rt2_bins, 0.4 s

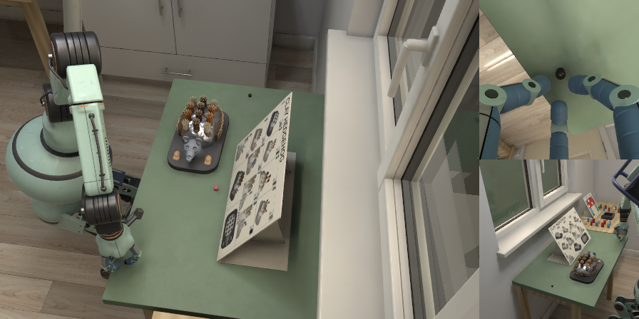R 225 -401 33, 0 0 -100, 53 -85 0, 22, tips 0 -19 147, 16 10 147, -16 9 146. Base. Camera 587 -961 1210, -6 62 -78, 99 13 2

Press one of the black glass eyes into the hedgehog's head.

0 129 128 125 128 128 128 216 128 128 128 128 128 128 128 128 128 128 128 128
